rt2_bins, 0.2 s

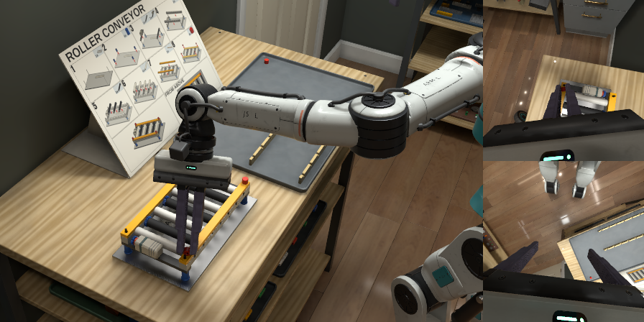R 439 33 1103, 0 0 -100, 0 100 0, 128. L 146 792 900, -34 26 -91, 61 79 0, 12. Base. Camera -530 1118 1732, 65 -41 -64, -51 -86 4

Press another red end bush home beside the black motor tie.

0 128 128 128 128 128 128 0 128 128 132 128 128 128 255 128 128 128
